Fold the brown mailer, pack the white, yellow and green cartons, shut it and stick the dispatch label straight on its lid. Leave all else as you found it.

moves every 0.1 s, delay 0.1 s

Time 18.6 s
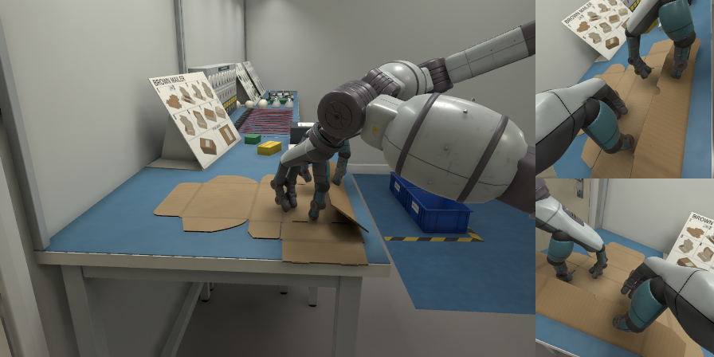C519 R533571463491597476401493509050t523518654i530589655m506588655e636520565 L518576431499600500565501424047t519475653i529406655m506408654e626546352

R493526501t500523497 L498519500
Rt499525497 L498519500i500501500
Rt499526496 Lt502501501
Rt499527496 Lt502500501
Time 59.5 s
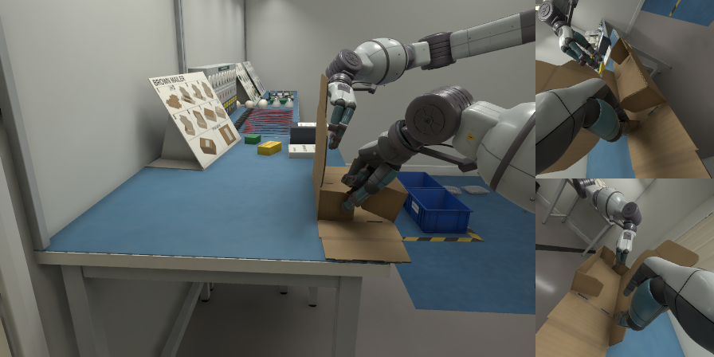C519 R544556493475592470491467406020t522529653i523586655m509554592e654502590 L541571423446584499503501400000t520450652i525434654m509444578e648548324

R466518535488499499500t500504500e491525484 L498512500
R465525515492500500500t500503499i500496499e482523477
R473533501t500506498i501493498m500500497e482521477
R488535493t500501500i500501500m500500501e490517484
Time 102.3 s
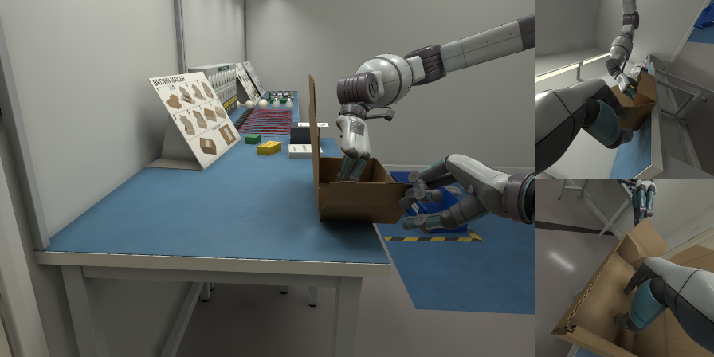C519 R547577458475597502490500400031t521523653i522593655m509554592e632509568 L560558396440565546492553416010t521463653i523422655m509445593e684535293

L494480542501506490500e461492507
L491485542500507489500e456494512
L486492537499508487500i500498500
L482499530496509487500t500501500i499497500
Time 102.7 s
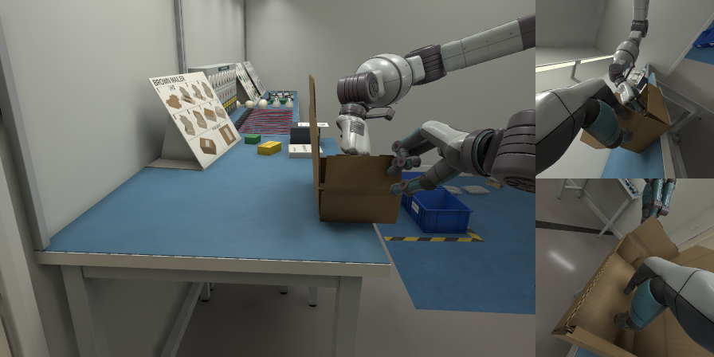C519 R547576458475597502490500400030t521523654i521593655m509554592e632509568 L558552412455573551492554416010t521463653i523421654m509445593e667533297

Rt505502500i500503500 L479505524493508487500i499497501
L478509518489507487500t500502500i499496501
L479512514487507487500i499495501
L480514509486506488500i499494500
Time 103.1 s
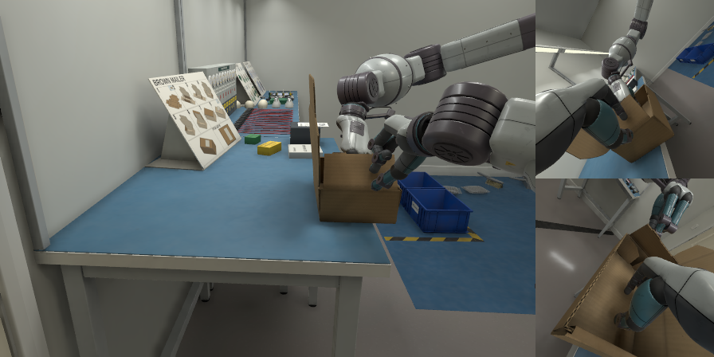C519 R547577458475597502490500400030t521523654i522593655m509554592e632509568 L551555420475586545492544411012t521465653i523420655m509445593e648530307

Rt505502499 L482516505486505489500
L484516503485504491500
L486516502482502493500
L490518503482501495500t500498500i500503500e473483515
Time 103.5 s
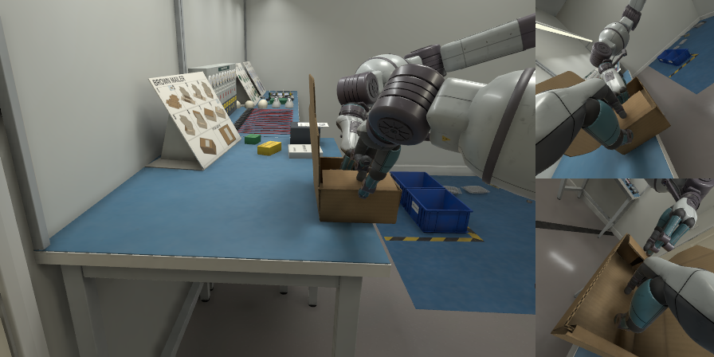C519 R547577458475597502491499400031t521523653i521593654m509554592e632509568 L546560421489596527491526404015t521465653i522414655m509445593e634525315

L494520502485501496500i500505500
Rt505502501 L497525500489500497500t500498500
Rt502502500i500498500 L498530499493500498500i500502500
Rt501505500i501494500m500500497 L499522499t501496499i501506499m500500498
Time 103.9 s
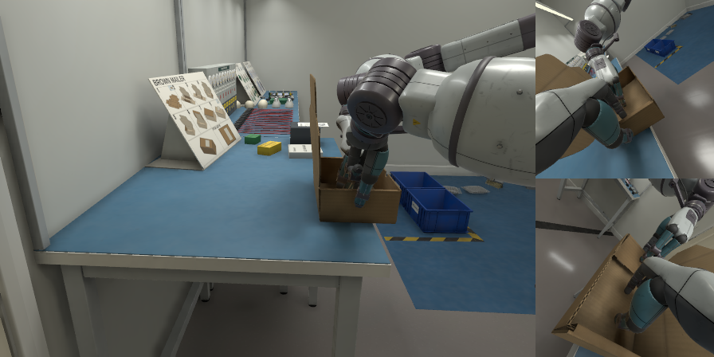C519 R547577458475597502491499400030t521523653i521594654m509554592e632509568 L545567421493599513491512401013t521463653i522415655m509445593e628523319

Rm500499496 Lm500500496
Rm500500496 Lt500496499i501507498
Rm500500496 Lt500495499i501509498m500500496
Rt501504500i501497500m500500496 Lt500495499i501509498m500500496
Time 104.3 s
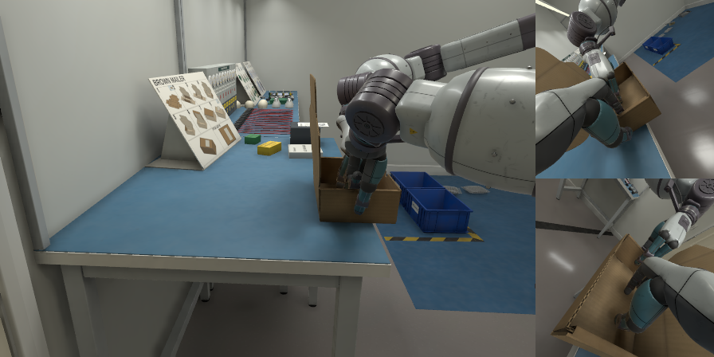C519 R547577458475597502490499400031t521522653i522593655m509554587e633509568 L545569421493599512491511401007t522459652i523416655m509445589e629523320

Ri500497500m500501497 L498504498t500496499i501510498
Rt501503500i500498500m500501500 Lt500496499i501511498
Rt501502500m500500502 Lt501496499i502511497
Ri500499500m500500503 Lt501496499i502512497m500500499
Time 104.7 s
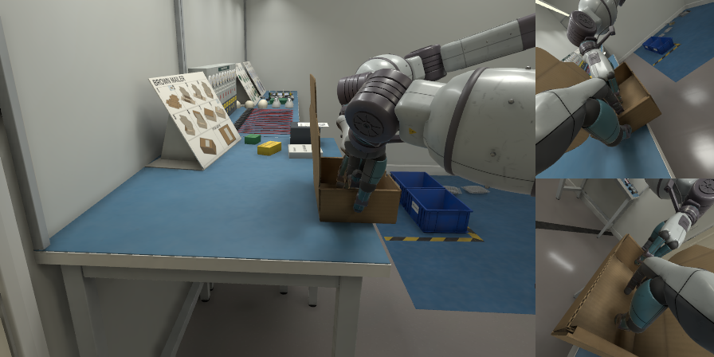C519 R547577458475597502490499400031t521522653i522593655m509555586e633509568 L545569422493599512491511401002t522454651i523418655m509445586e628523320

Rm500500503 Li502513497
Rm500500503 Lt500496499i502513497m500500499
Lt500495498i502514496m500500499
Ri500498500 Lt500494498i502515496m500500499
Rt501503500 Lt501493498i503516496m500500499
Rm500500499 Li503517496m500500499
Lt501492497i503518495m500500498
Lt501491497i503519494
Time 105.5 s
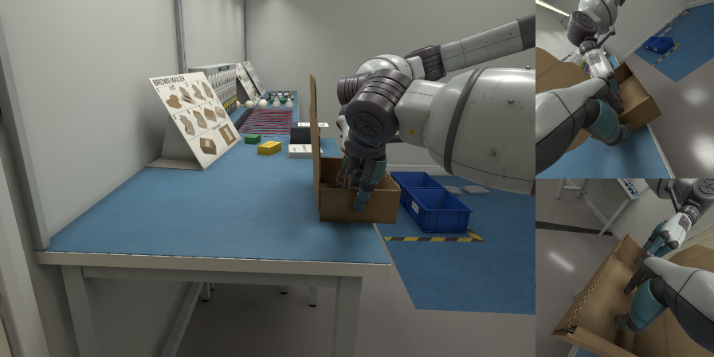C519 R547577458475597502490499401031t521523653i522593655m509554589e632509568 L545569422493599512491511401000t522453651i523419655m509445583e628524320

Lt501490497
Lt501489496i503520494m500500499
L499504496499500500500i503521494
Lt501488495i503522493m500500499
Lt502487495m500500499
L498504497500500500500t502486495i504524492m500500499
Li504525492m500499498
Lt502485494
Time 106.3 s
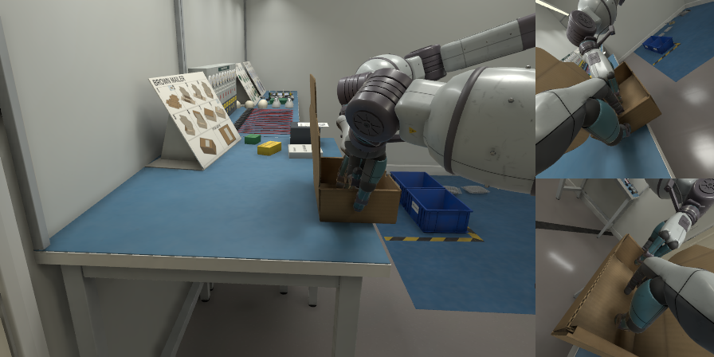C519 R547577458475597502490499401031t521523653i522593655m509554589e632509568 L545569422493599512491511401000t522452650i523419654m509444580e628523320

L499504496t502484494i505526491
hold
L498502500m500500499
hold
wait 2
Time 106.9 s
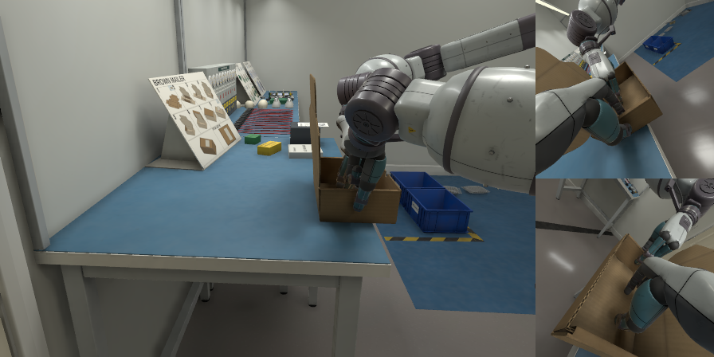C519 R547577458475597502490499400031t521522653i522593654m509554589e632509568 L545569422492599511491511401000t523453651i525420654m509444578e628523320

L498502500
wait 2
Lt500482493i502523492
hold
Lt500491497i501512497
Lt501500500i502500500
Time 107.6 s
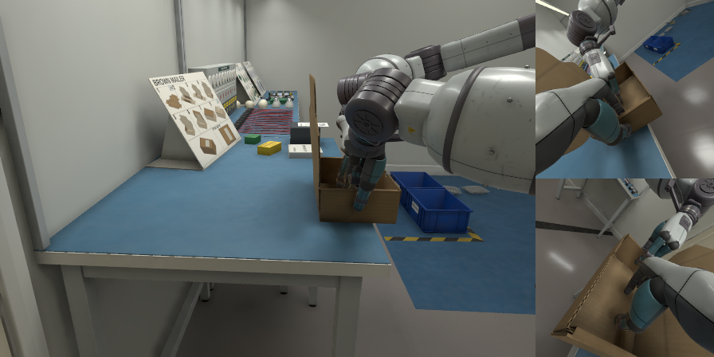C519 R547577458475597502490499401031t521522653i522593654m509554589e632509568 L545569422492599511491511401000t523453651i523421654m509444578e628524320

Lt501501500i502500500
L498502500i501500500
Lt500501500i500500499
Li500501500
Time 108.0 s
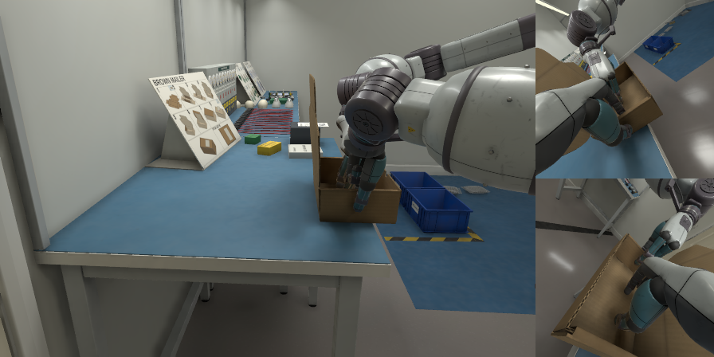C519 R547577458475597502490499401031t521522653i522593654m509554589e632509568 L545569422492599511491511401004t524456651i525418655m509444578e628523320

Lt499497500i500510498m499502513
Lt500487496i501520494m500502510
Lt501478492i503527491m500500503
Lm500500496
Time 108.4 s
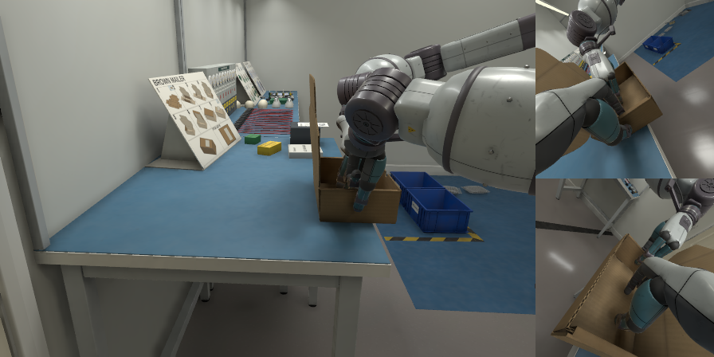C519 R547577458475597502490499401031t521522653i522593655m509554589e632509568 L545569422492599511491511401000t523454651i523421654m509446587e628524320

Lt502479492
Lm500500496
Lt502479492m500500496
hold
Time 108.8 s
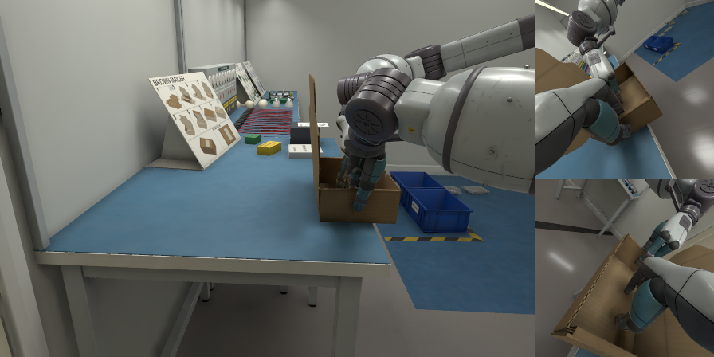C519 R547577458475597502490499401031t521522653i522593655m509554589e632509568 L545569422492599511491511401000t523454651i523422654m509446582e628524320

Lm500499498
hold
hold
L498508497t501484494i503519494m500499499
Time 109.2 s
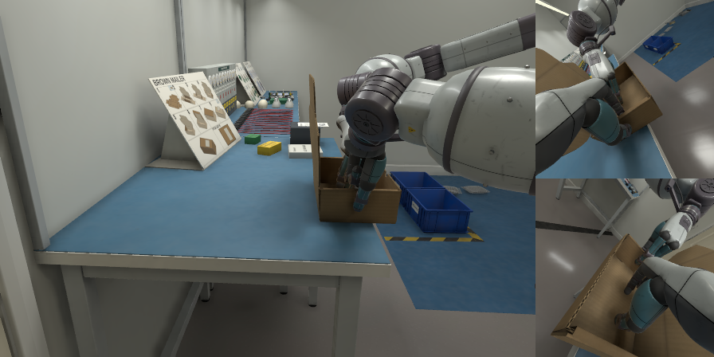C519 R547577458475597502490499401031t521522653i522593655m509554589e632509568 L545569422492599512491511401000t523454651i523422654m509445580e628524320

L499513495t501487495i503516495
L499517495t500489497i502514496
L499521496t500492497i502514496
Rt501502500 L499524496t501494498i502513496
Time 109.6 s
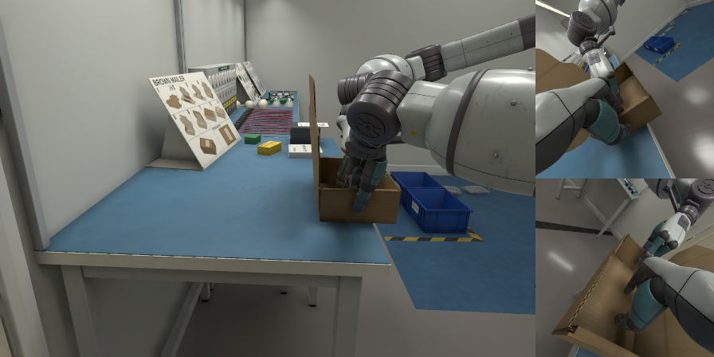C519 R547577458475597502490499401030t520523653i521593655m509554589e633509568 L545570422492599513491512401000t522452651i523419654m509444579e629525320

L498524497t501495499i502514497
L498522496t501495499i502514497
Li502513498
hold
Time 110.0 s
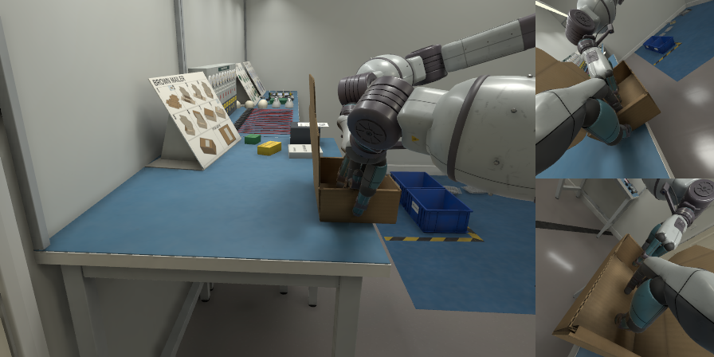C519 R547577458475597501490499401030t520523653i521594655m509554589e633510568 L545572422491599513490512401003t522454651i523418655m509443577e629525320

Lt501495498
hold
Lt501495499i502512497
hold
L498517496t501488496i503519494m500501503
L498510497t502480492i504527491
L498503498m500501502
L498496499
Ri500497500m500500499 L499493499t502485495i504522493
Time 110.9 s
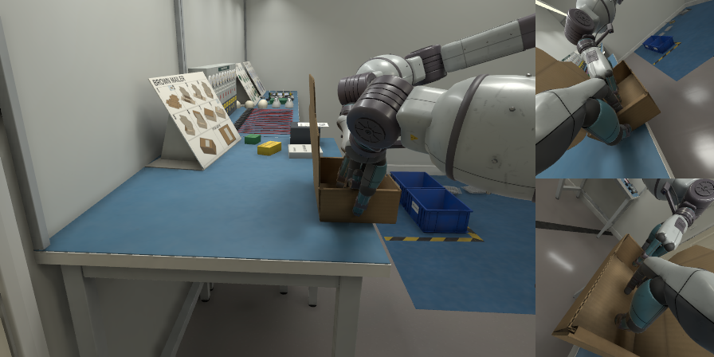C519 R547577458475597502490499401031t520522653i522593654m509554589e633509569 L545571422492599512491511401001t522453651i523419655m509444578e629525320

Rt501504500 L499493499t501490496i502517495
Rt501504500m500500499 Lt501494498i502510497
Lt500498499i501506498
Ri500498500 Lt501496499i501507498
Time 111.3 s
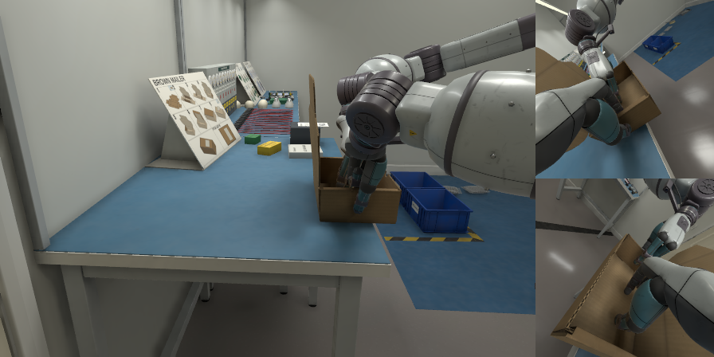C519 R547577458476597502490499400031t520522653i522592654m509554588e632509568 L545570422492599511491511401000t522453651i524422654m509444579e629524320

Rt501503500 Lt501487495i502516495m500500502
Lt503480492i504522492m500500501
Ri500499500 Lt503480492i504522492
Rm500500501 Lt502479492i504523492m500500499
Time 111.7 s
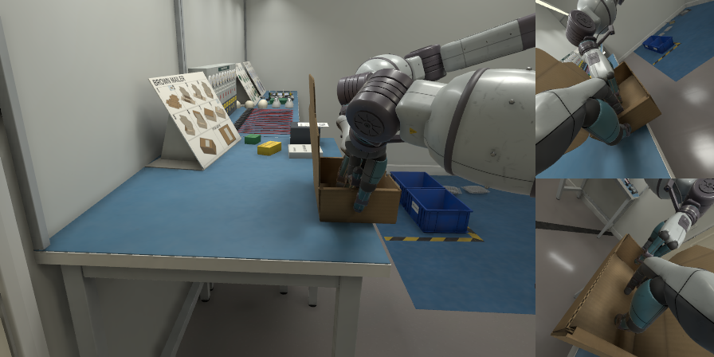C519 R547577458476597502490499400031t520522653i522592654m509554588e632509568 L545569422492599511491511401000t522452651i524423654m509444580e629524320

hold
Ri500498500
Rt501504500m500500499 Lt502479492i503522492
Lt502479492
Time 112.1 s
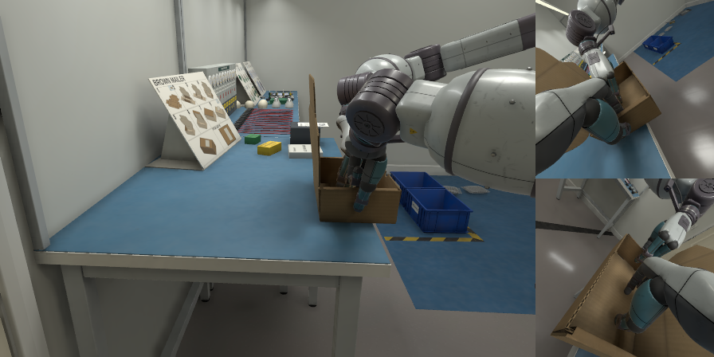C519 R547577458476597502490499400031t520522653i522592654m509554588e632509568 L545569422492599511491511401000t522451651i524427653m509444579e629524320

L498502501t502484494i503515495
Rm500500499 L498506501t501487495i502512496
L499510500t501489496i502510497
L499513500t501491497i501509497
L499517500t501492498i501508498
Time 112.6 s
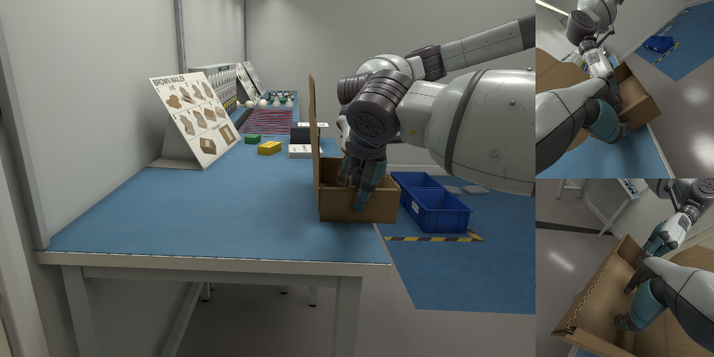C519 R547577458475597502490499400031t520522653i522593654m509554587e632509568 L545570421492599512491511401000t522450651i524426654m509444579e629525320

L498520500t501494498i501508498e501503501
L498520500
Rt501503500 L499524499t500494498
L499524499
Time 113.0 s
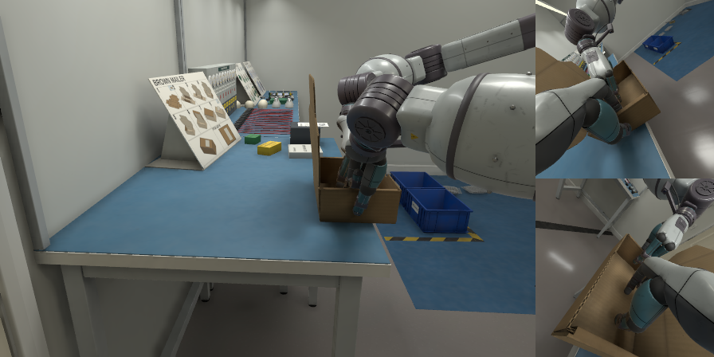C519 R547577458475597502490499401031t520523653i521593654m509554587e633509568 L545572422491599512491511401000t522452651i524427653m509444577e629525320

Rm500500501 L499524499i501506498
hold
hold
R498506501 L499519498t501491498i501506498
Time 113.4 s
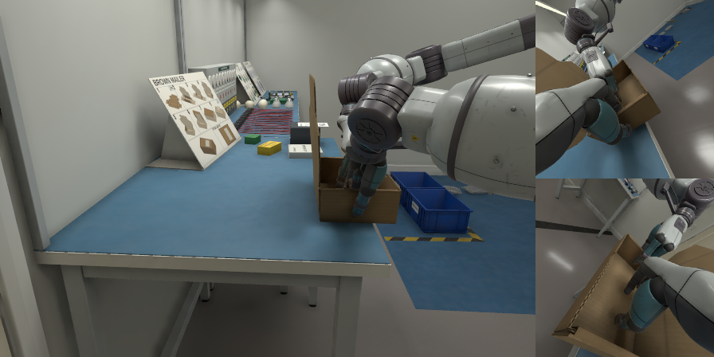C519 R547577458475597502490499401031t520523653i521593654m509554588e633510568 L545572422491599512490511401000t522453652i524428653m509443576e629525320

R494498501 L499515498t501491497i501507498
R479494502 L499511498
R464492502t501500500i500499500m500500501 L499507498
R464496502t501498500i500502500m499500505 L499503499
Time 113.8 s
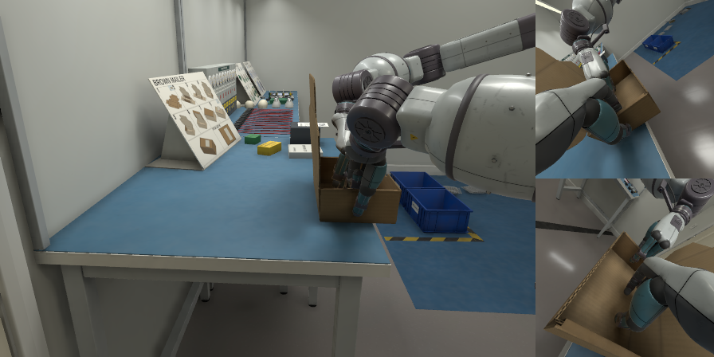C519 R540575459476597502491500400027t521525653i522591654m509554588e630509565 L545572422491599512490511401000t522453652i524427653m509444577e629525320

R500502499t500498500 L499501500500500500500
R515503499 L499502500
hold
R501499501
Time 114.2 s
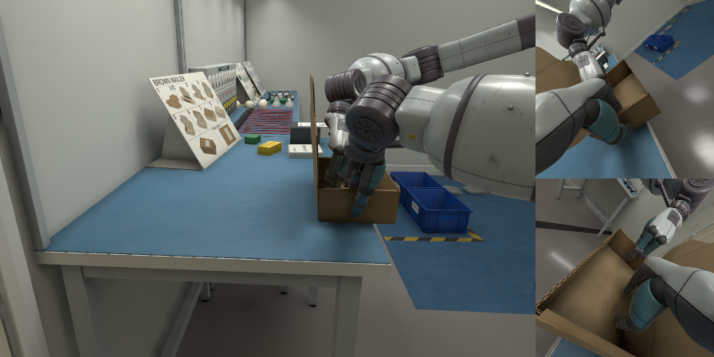C519 R540574459476597502491500400030t521523653i522593655m508554592e630509565 L545571422491599512490511401000t522453652i524427653m509444578e629525320

hold
hold
R490502501 L500501499500500499500
R478502502 L501501498499500498500
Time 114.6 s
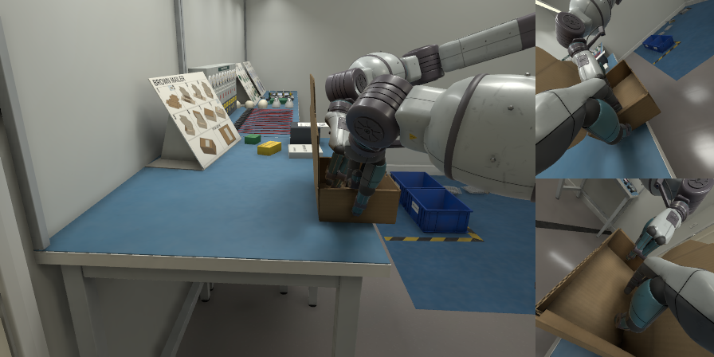C519 R539575459476597502491500400030t521523653i522593655m508554592e629509565 L545571422491599512490511401000t522453652i524427654m509444578e629525320

R470501502e487499483 L493501499
R469501501e486498482 L482501500500499499500
R470501501e487498483 L475502501t500491497i501509497
R471501502500499501500m501500501 L473502502
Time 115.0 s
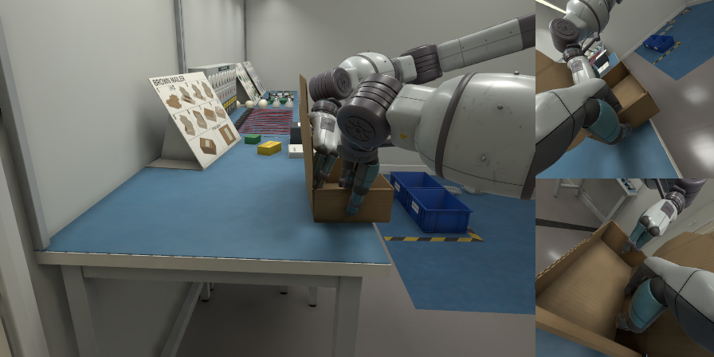C519 R527575459477597502491500400030t521523653i522593655m508554592e624509558 L539571422493599512491511401000t522453652i524427654m509444578e626524324

R472501503 L473502502
R472501502 L472501502
R473501502 L473502502
R473501501 L473502502
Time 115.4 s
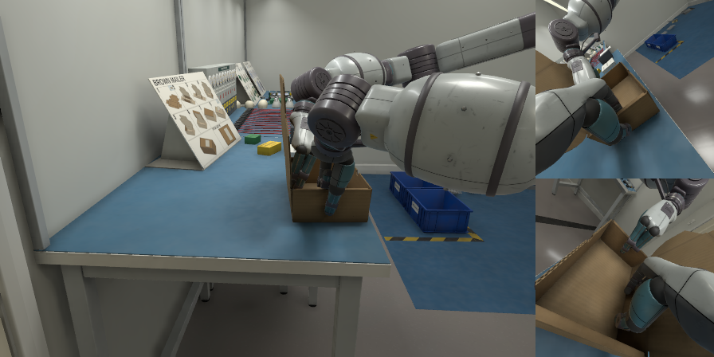C519 R516575460476597501492499400030t521523653i522593655m509554593e619509550 L528571423493599512491511401000t522453652i524427654m509444578e620524332

R483504501 L480501501
R498507500 Lt500492498
R506511500e503502504 Lt500496499i501504499
R506513500 Lt500500499i500499500
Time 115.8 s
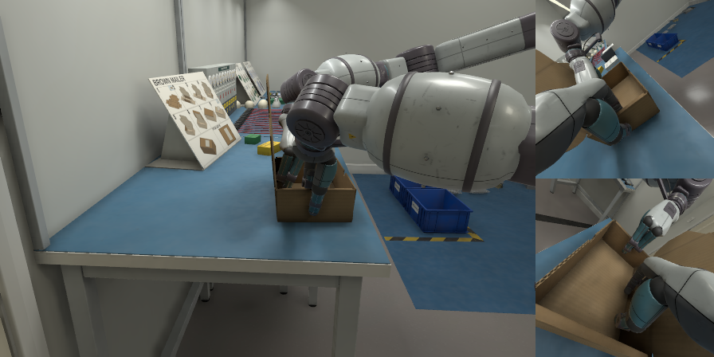C519 R513577460476597501492499400030t521523653i522593654m509554593e618510547 L523571423493599511491511401000t522453652i524427654m509444578e617523336

R503513500 L500502500t500501500
L499501500t500499500i500501500
R502513500t502500501 L498489500t500499500i500501500e497492496
L497472498t500499500m500500499
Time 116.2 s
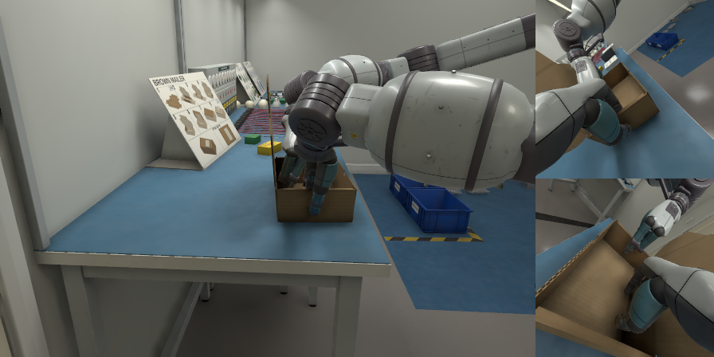C519 R513577460475597501491499400031t520523653i522593654m509554593e618510547 L524570423493599511491511401000t522454652i524426654m509444579e616522336

Rt503500501 L494462493502503502500t500503499i499497499
Ri500500501 L493466487504508505500t500503500i499498500m500500502
Rt504500501i500500501 L489473480506512509500t500506500i499496499
L486477477507514510500t500505501i500497500m500499504
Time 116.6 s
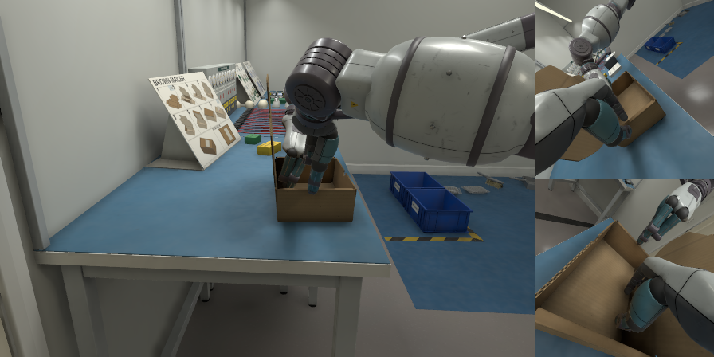C519 R513577460475597501491499400030t519523653i522592655m509554593e618510547 L521556418487598517481514403004t522457652i524422654m509444580e615517333

Rt505500500 L485479476507515510500t500508501i499494501m500499505
R501514501i500501500 L485478476507515510500m500502508
Rt506500500 L484479478507515511500t500508501i499494501m500501505
Ri500502500 L483480481506516511500t500509501i499492500
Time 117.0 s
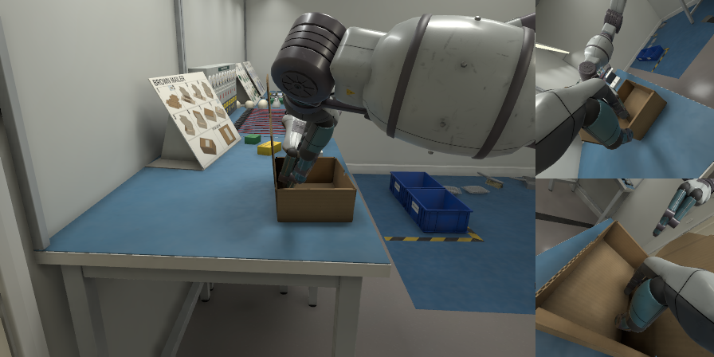C519 R513577460475597501492499400031t520523653i522593655m509554593e618510547 L515546409477592531459520411015t522466653i523416655m509445587e614515333

L484485487503516510500t500508500i499493500m500500503e486483511
Rt507500500 L487491493499517509500i500496500m500500503
L488494498497517509500t500503500
Rt507501500 L489496500496517509500m500500502
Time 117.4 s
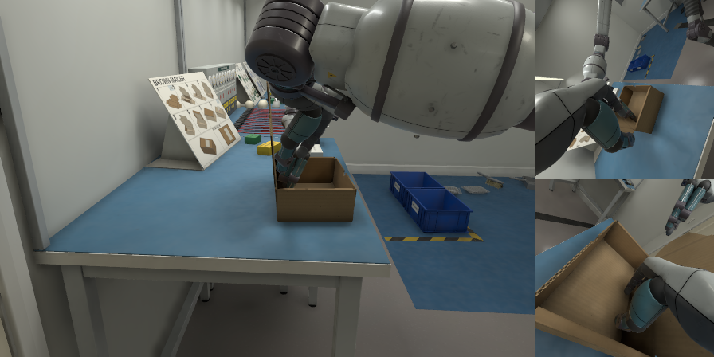C519 R513577460475597501492499400031t520522653i522593654m509554593e618510547 L510541406473588539437514424026t522474653i522409655m509445590e609509338

L488496499496517509500i500501500m500501503
L488496500496518509500
Rt508501501 L488496500495518509500
Ri500502501 L488496501495517509500
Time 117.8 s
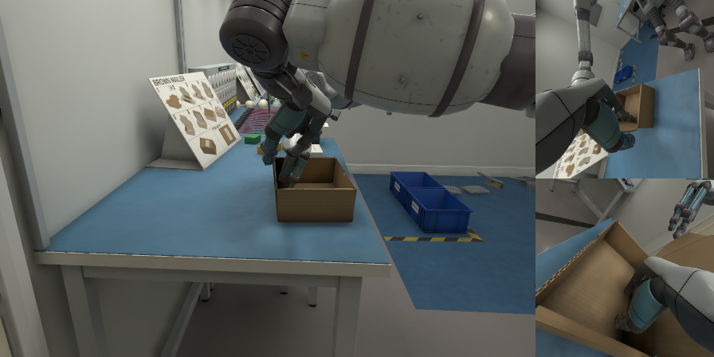C519 R513577460475597501492499400031t520523653i522593654m509554593e618510547 L506538406471586543419501442026t521475653i522410655m509446593e603502346

L487496500496517509500
L487497500496517509500
Rt508500500 L490497501497512507500
Ri500502500
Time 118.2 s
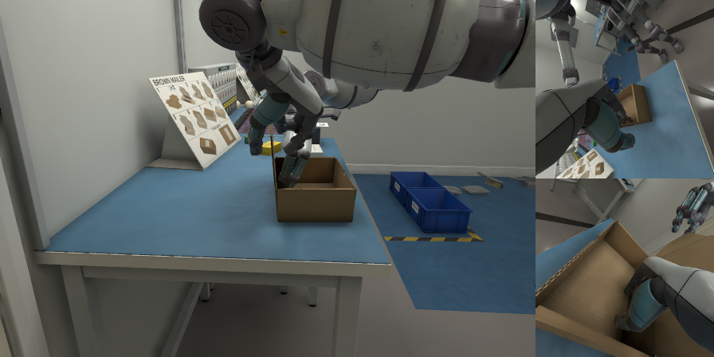C519 R513577460475597501492499400030t520523653i521593655m509554593e618510547 L502536406470584546408489461026t521475653i522410655m509446593e598495354

Rt509500500
L498501499499500500500
hold
hold
